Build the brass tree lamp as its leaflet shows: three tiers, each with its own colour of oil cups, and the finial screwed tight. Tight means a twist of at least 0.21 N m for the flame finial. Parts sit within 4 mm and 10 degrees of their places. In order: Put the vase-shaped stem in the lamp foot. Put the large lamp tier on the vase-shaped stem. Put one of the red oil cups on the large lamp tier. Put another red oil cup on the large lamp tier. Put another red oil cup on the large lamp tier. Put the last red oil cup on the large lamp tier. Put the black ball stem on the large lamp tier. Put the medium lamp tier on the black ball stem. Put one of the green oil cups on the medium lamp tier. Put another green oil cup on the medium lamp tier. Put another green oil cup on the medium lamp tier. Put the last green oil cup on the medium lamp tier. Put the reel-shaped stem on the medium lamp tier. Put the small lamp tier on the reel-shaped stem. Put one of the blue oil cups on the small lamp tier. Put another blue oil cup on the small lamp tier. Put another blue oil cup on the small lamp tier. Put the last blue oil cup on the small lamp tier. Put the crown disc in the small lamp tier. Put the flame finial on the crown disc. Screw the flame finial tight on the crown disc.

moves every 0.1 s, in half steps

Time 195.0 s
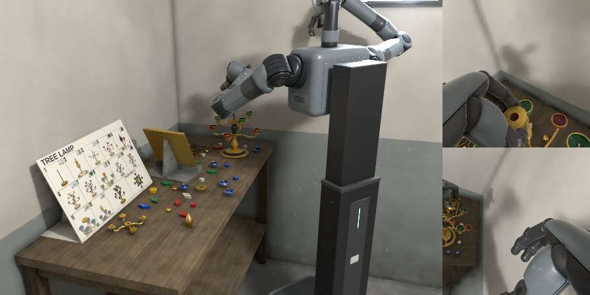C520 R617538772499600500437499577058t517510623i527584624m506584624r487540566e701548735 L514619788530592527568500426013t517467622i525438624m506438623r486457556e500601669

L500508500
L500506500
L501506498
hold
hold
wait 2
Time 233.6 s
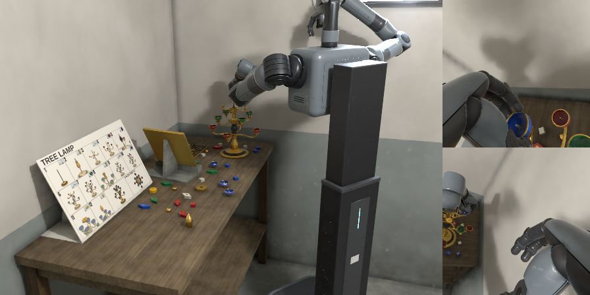C520 R616538772499600500436499577058t517510623i527584624m506584624r487540566e700548736 L520625803498600502545503411038t516480623i526426624m506425625r486457556e518594691

Lt500511500i501490500m500490500r500501505
Lm500493500r500501505
Lm500496500r500501505
Lr500501505
L500492500r500501505
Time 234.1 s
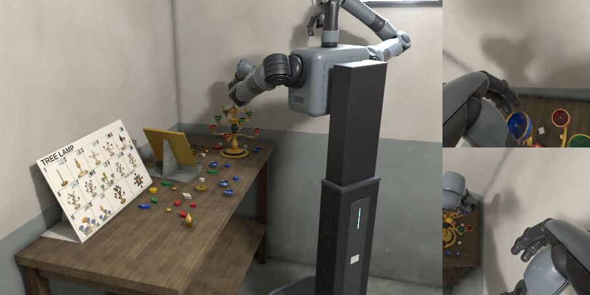C520 R616538772499600500436499577058t517510623i527584624m506584624r487540566e700548736 L520625803498600502545503411057t516490623i527417624m506416625r487459563e518594691

L498474499
L500456491500502500500
L499444470500510500500
L498450443500520500500
L496474415498526499500e445532436
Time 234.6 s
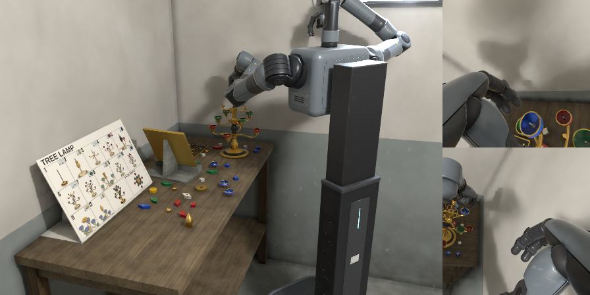C520 R616538772499600500436499577058t517510623i527584624m506584624r487540566e700548736 L520614797498600503537504407058t516491623i527416624m506416625r487459566e513594687

L495500396497528501500
L493518391497530501500
L497528393498530499500
L498534394496530498500
L497536395496530500500
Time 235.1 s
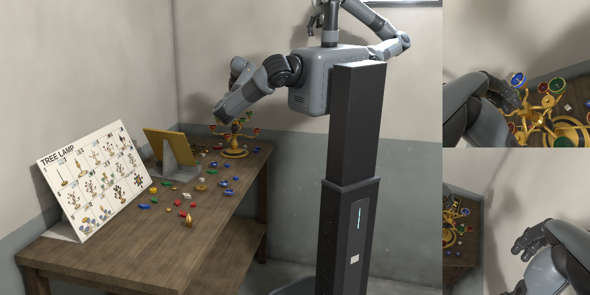C520 R616538772499600500436499577058t517510623i527584624m506584624r487540566e700549736 L518618769498600503511503401058t516491623i527416624m506416625r487459566e501606662

L497536395497530501500
L497536395498530499500
L496538394496530498500
L495540396496528500500
L496544399497528501500
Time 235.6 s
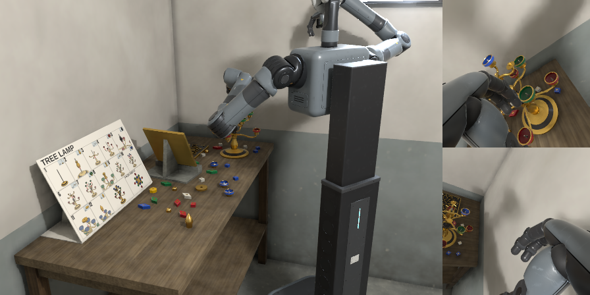C520 R616538772499600500436499577058t517510623i527584624m506584624r487540566e700549736 L517628741498600502484502401058t516491623i527416624m506416625r487459566e496610632

L495546401498530499500
L493550400496530498500
L489552402496530500500
L488554404497530501500
L487554406498530499500
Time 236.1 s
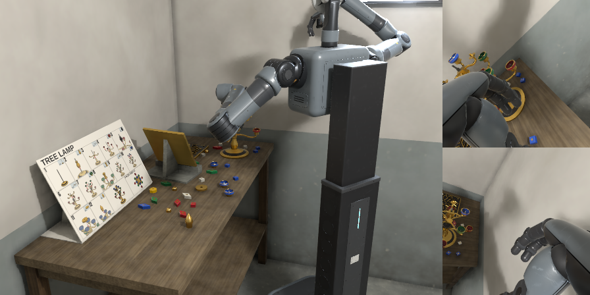C520 R616538772499600500436499577058t517510623i527584624m506584624r487540566e700549736 L514641714499600502458501409058t516491623i527416624m506416625r487459566e498603603

L487556408496530498500
L486560410496530498500
L483562410497530501500
L482562412497530501500
L481564414498528499500
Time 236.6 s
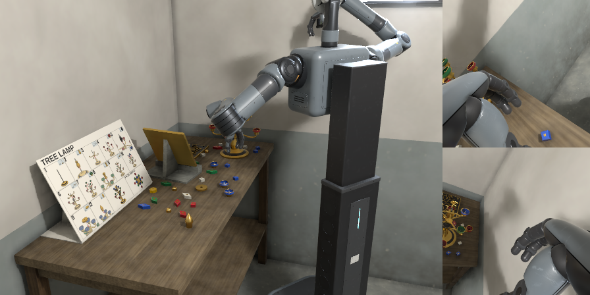C520 R616538772499600500436499577058t517510623i527584624m506584624r487540566e700549736 L510657689500600501434501425058t516491623i527416624m506416625r487459566e503592586

L478566415498528499500
L480566416497530501500
L480566420497530501500
L480560429497526501500
L483552442497522501500
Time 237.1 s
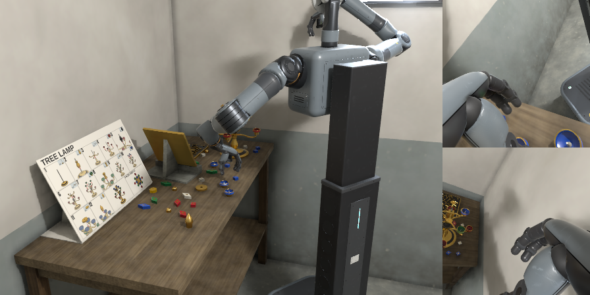C520 R616538772499600500436499577058t517510623i527584624m506584624r487540566e700548736 L505675668500600501417501444058t516491623i527416624m506416625r487459566e506588580

L489540456498516499500
L492526471498510499500
L496512487
L499502497
hold
hold
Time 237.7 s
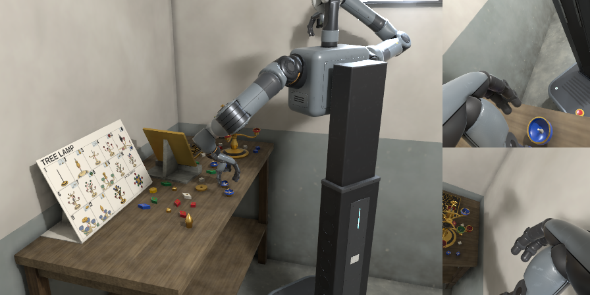C520 R616538772499600500436499577058t517510623i527584624m506584624r487540566e700548736 L503681661500600500413500451058t516491623i527416624m506416625r487459566e506589580

L502510496500502500500
L505520491
L507530490
L508536488499500502500t501496500i500503500m500503500
L505534491t501491500i499509500m500508500
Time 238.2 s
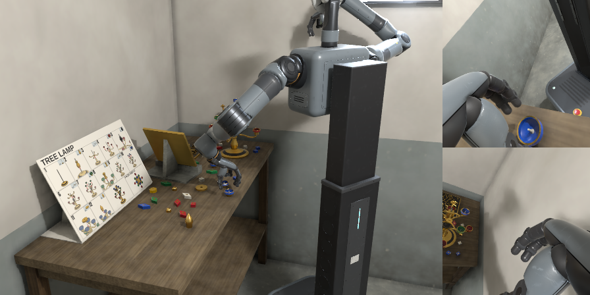C520 R616538772499600500436499577058t517510623i527584624m506584624r487540566e700548736 L504687659500600500412500452057t516490623i527417624m506416625r487459566e507591580

L503530495t500488500i499512500m500512500
L502522501t500489500i499511500m500512500
L500514500t500497500i500501500m500502499
L498506499t501491498i500503499m500503498r500500498
Lt502483496i499507498m500506497r500500497
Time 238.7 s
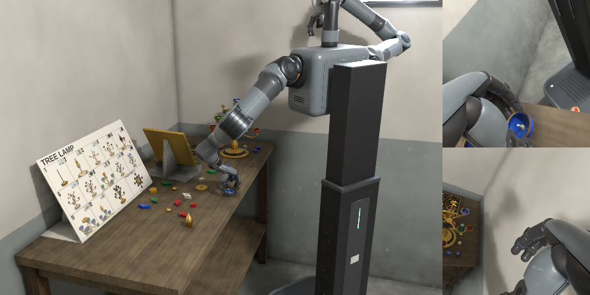C520 R616538772499600500436499577058t517510623i527584624m506584624r487540566e700548736 L504692658500600500412499452035t517479623i526427624m506427624r487459566e508594582

Lt501483496i499509498m500507498
Lt501484496i499510498m500509498r500500497
Li499511498r500500497
hold
Lt502483496r500500497
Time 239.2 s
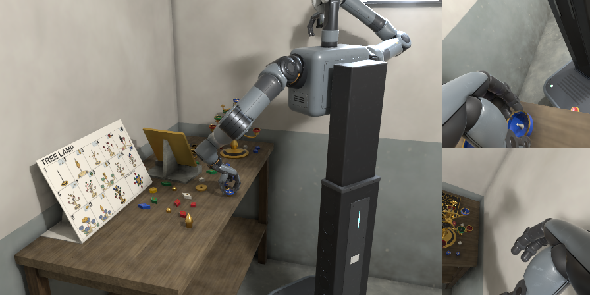C520 R616538772499600500436499577058t517510623i527584624m506584624r487540566e700548736 L504692658500600500412499452032t516477623i526428624m506429624r487459561e508594582

hold
hold
L500480500r500499498
L501458503
L503436515
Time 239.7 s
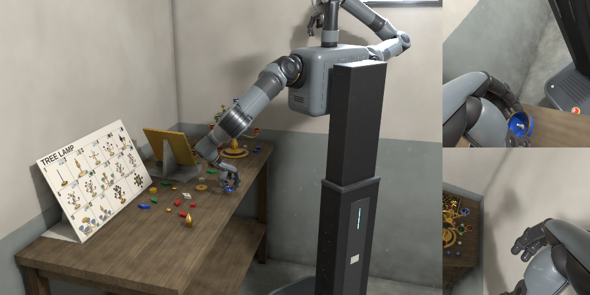C520 R616538772499600500436499577058t517510623i527584624m506584624r487540566e700548736 L504688658499600500412499452032t516477623i526428624m506429624r487458558e508592580

L507424530m500507498r500499499
L510424550
L515428568
L516434582
L516442587
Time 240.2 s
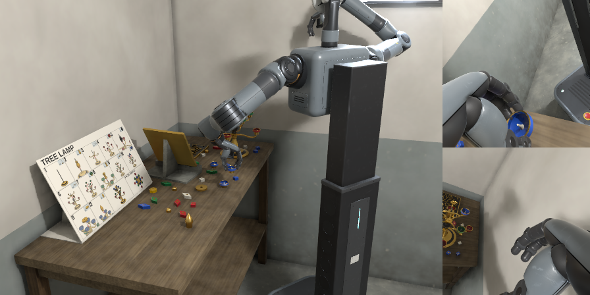C520 R616538772499600500436499577058t517510623i527584624m506584624r487540566e700548736 L507668673499600499412499452032t516477623i526428624m506429624r486457557e502588584

L517448590
L518450592
L518452592503498499500
L518454592
L519454595
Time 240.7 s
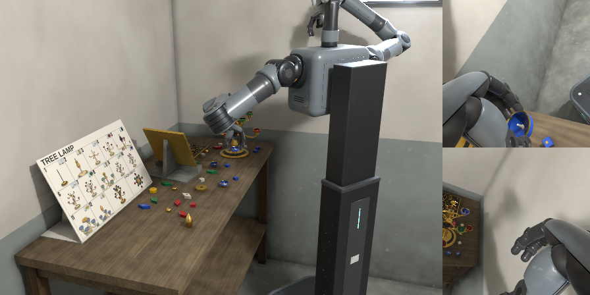C520 R616538772499600500436499577058t517510623i527584624m506584624r487540566e700548736 L512655698500600500412499452032t516477623i526428624m506429624r486457557e494596601

L517454594
L517454594
L517454594
L519454595
L519454595
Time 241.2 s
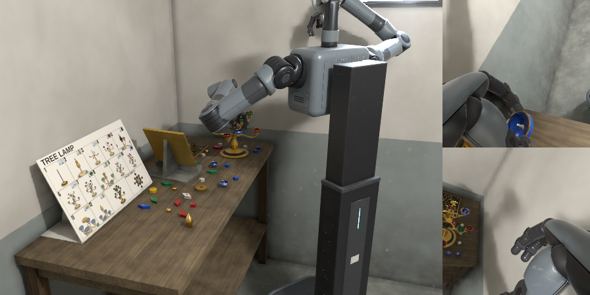C520 R616538772499600500436499577058t517510623i527584624m506584624r487540566e700548736 L517642724500600499412499452032t516477623i526428624m506429624r486457557e490601627

L517454594
L517454594
L517456594503498499500
L520456593
L520454593
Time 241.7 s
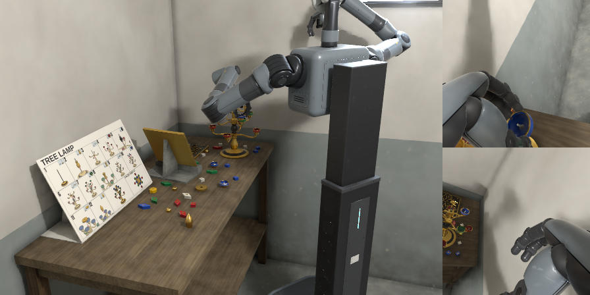C520 R616538772499600500436499577058t517510623i527584624m506584624r487540566e700548736 L522630750500600500412500452032t516477623i526428624m506429624r486457557e491599654

L517454594
L517454594
L518456592
L516460582
L515468571
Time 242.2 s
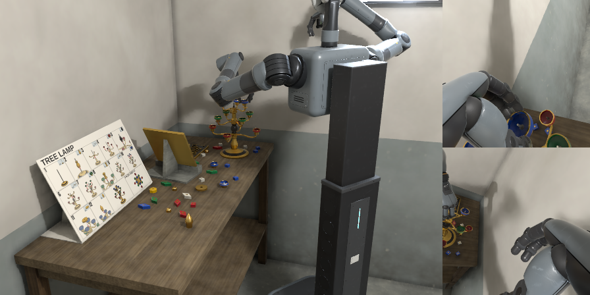C520 R616538772499600500436499577058t517510623i527584624m506584624r487540566e700548736 L528618775499600499412499452032t516477623i526428624m506429624r486457557e499588679

L508484554
L505498534
L501502516
hold
hold
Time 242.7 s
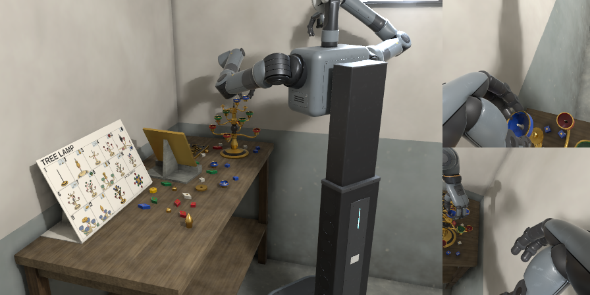C520 R616538772499600500436499577058t517510623i527584624m506584624r487540566e700548736 L529616783499600500412499452032t516477623i526428624m506429624r486457557e505583687

hold
L501510498
L498520499498500499500
L498524499
L498524499
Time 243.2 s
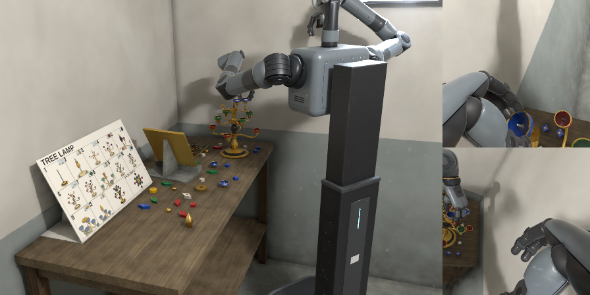C520 R616538772499600500436499577058t517510623i527584624m506584624r487540566e700548736 L529620783500600499412499452032t516477623i526428624m506429624r486457557e505585687

L499522497t503483496m500506499
L498518499
L500514500
L501512498
hold
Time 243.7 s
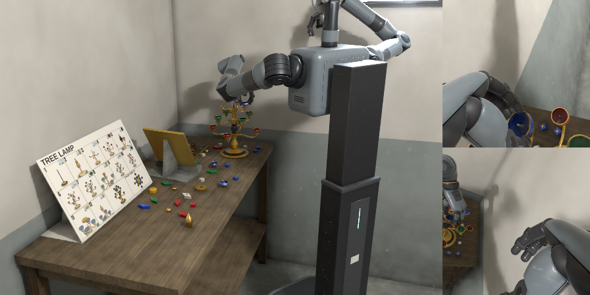C520 R616538772499600500436499577058t517510623i527584624m506584624r487540566e700548736 L529625783500600499412499452033t517477623i526428624m506429624r486457557e506587686

L500502500
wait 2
L498500499t502487498i499508499m500505499
L500498500t501496500i500503500m500502500
Lt500501500i500499500m500499500
Lt500501500m500499500
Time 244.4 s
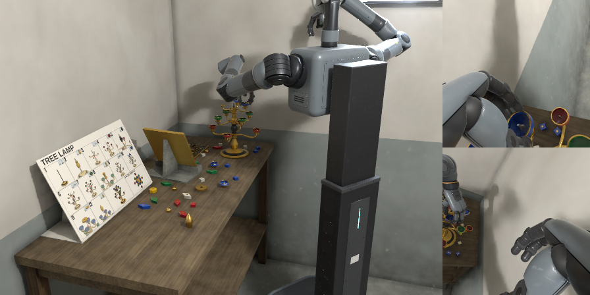C520 R616538772499600500436499577058t517510623i527584624m506584624r487540566e700548736 L529625783500600499412499452036t517479623i526427625m506428625r486457557e506587686

Lt500501500i500498500m500498500
Lt500502500i500498500m500497500
Lt500506500i501494500m500493500r500501501
Lt500510500i501491500m500490500r500501505
Lr500502506
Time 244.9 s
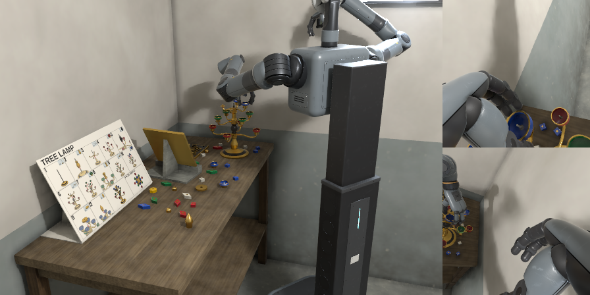C520 R616538772499600500436499577058t517510623i527584624m506584624r487540566e700548736 L529625783500600499412499452052t517487623i527419625m506419625r487459560e506587686

Lr500502506
Lr500501505
L498498499t500501500i500499500
L498480499
L499460497
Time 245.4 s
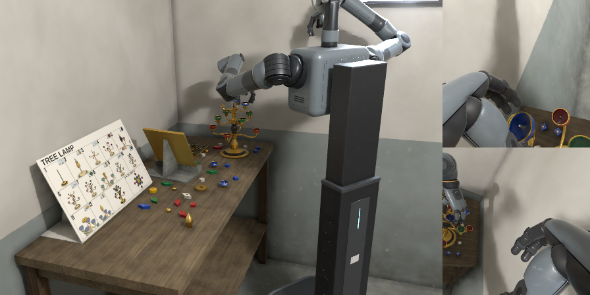C520 R616538772499600500436499577058t517510623i527584624m506584624r487540566e700548736 L529622783500600500412499452058t517490623i527416625m506416625r487460566e505586686

L491448478500492500500r500500501
L479452453500484500500
L469478425501480498500
L465510406501478498500
L468534400500476500500
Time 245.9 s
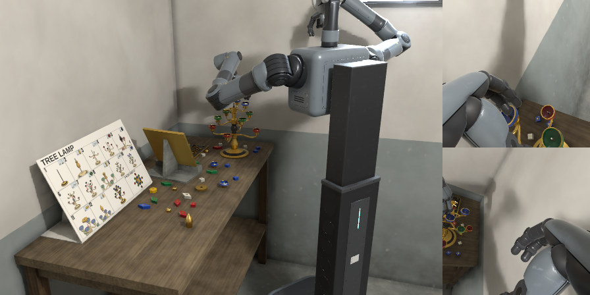C520 R616538772499600500436499577058t517510623i527584624m506584624r487540566e700549736 L522616766500600501422500438058t517490623i527416625m506416625r487460567e495592670

L476548402498476499500
L483556406498478499500
L487558408500478500500
L488562409500478500500
L487562408498478499500
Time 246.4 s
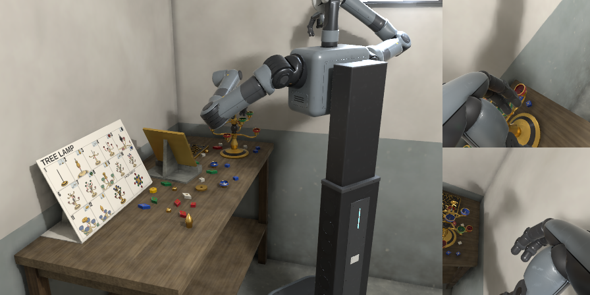C520 R616538772499600500436499577058t517510623i527584624m506584624r487540566e700549736 L517632740500600501437501422058t517490623i527416625m506416625r487460567e490602639

L487562408498476499500
L486564410499476502500
L485564411499478502500
L484564413498478499500
L481566414500478500500
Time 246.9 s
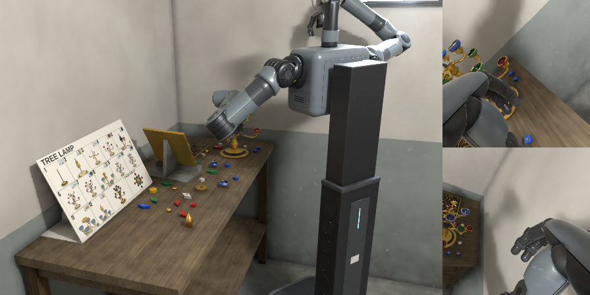C520 R616538772499600500436499577058t517510623i527584624m506584624r487540566e700548736 L513649716500600501456501410058t517490623i527416625m506416625r487460567e496603608

L477568414500478500500
L473570417499478502500
L469570419499476502500
L465570424500476500500
L461570426500478500500
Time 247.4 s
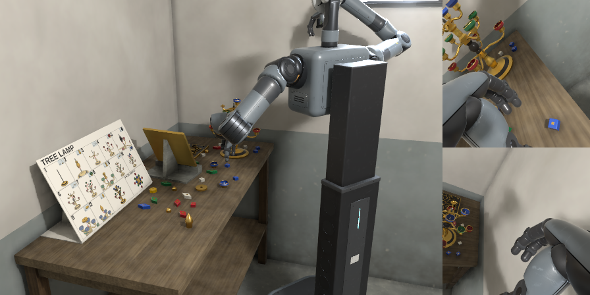C520 R616538772499600500436499577058t517510623i527584624m506584624r487540566e700548736 L504668694500600501477501403058t517490623i527416625m506416625r487460567e508600586

L461566435499480502500
L463558445497482501500
L471544460500486500500
L478530473500490500500
L489516486
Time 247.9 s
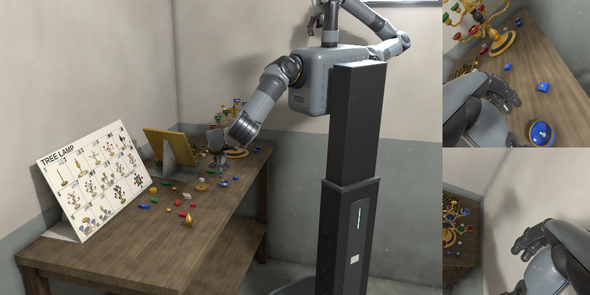C520 R616538772499600500436499577058t517510623i527584624m506584624r487540566e700548736 L496681682500600501491501400058t517490623i527416625m506416625r487460567e515599579

L497506496
L500500500
hold
L500500500
L504508500
L510518498500498500500
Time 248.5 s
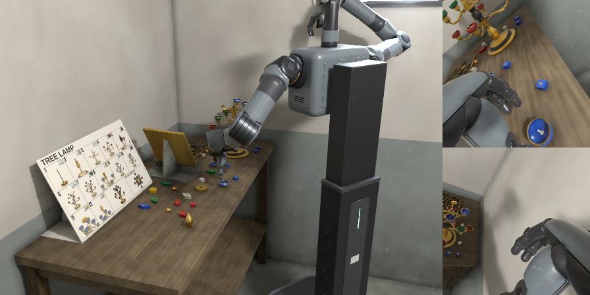C520 R616538772499600500436499577058t517510623i527584624m506584624r487540566e700548736 L496682682500600500491500400058t517490623i527416625m506416625r487460567e515599579

L513530497
L513538496t500497500i500503500m500502500
L510534498t500491500i499508500m500508500
L505530498t500488500i499512500m500512500
L501522498t500489500i499511500m500512500
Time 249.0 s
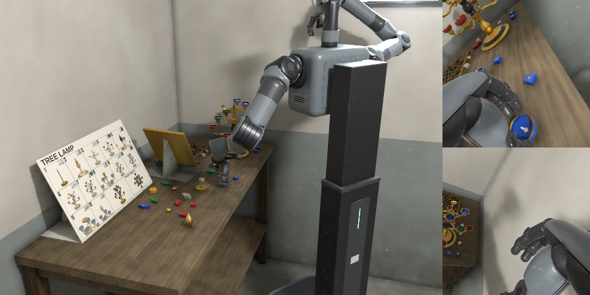C520 R616538772499600500436499577058t517510623i527584624m506584624r487540566e700548736 L499691681500600500492500400039t517481623i526426625m506426625r487460567e518603581

L500516500t500497500i500501500m500501500
L500508500t501492498i500503499m500502498r500500498
Lt502484497i500507499m500505498r500500497
Lt501483496i499509498m500508497r500500497
Lt501483496i499511498m500509498r500500497
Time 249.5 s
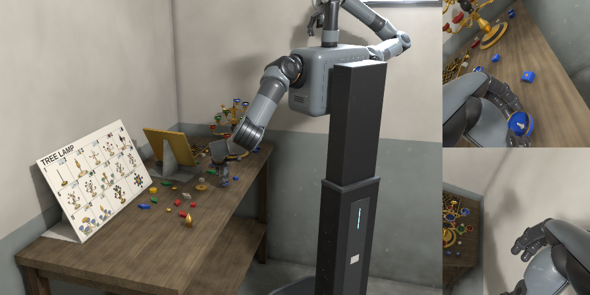C520 R616538772499600500436499577058t517510623i527584624m506584624r487540566e700548736 L499693681500600500491500400032t517477623i526427624m506428624r487460564e519604581

Li499512498m500509498r500500497
Lt502483496r500500497
Lr500500497
Lr500500497
hold
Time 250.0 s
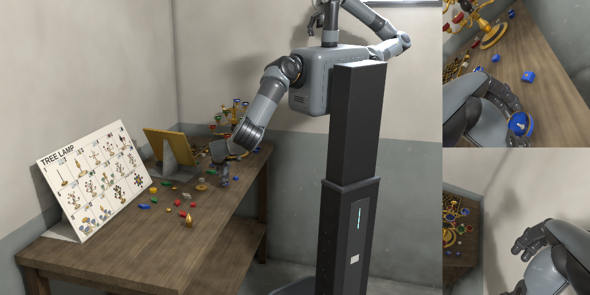C520 R616538772499600500436499577058t517510623i527584624m506584624r487540566e700548736 L499692681500600500491500400032t516477623i526428625m506429624r487460559e519604581

Lr500499498
L500498500
L500482500
L501462503r500499499
L499444520
L499434542
